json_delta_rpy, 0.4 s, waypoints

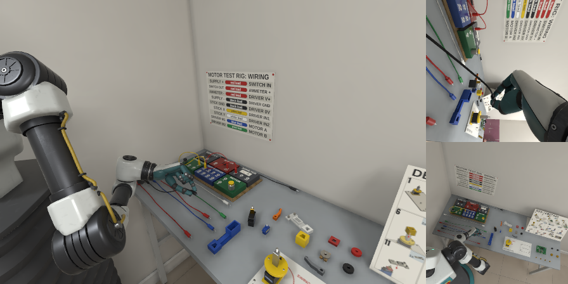R 120 -471 154, -54 -62 -57, 59 -76 26, 0, tips 15 36 124, 16 57 126, 6 45 65, -10 41 58, -22 41 53. Base. Camera -459 -511 580, 91 -7 -41, -11 -99 -7

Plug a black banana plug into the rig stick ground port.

{"arm": {"position": {"x": 33.8, "y": -4.1, "z": 103.1}, "rotation": {"roll": -12.5, "pitch": -5.4, "yaw": 3.0}, "thumb": {"thumb_x": 1.0, "thumb_y": 10.8, "thumb_z": -2.9}, "index": {"index_x": 1.9, "index_y": -9.9, "index_z": -2.9}, "middle": {"middle_x": 0.0, "middle_y": 0.1, "middle_z": -1.1}, "ring": {"ring_x": 0.0, "ring_y": 1.0, "ring_z": -2.0}, "little": {"little_x": 0.0, "little_y": 0.6, "little_z": -0.6}}, "base": {"forward": 0.1, "left": 0.0, "turn_left": 0.0}}
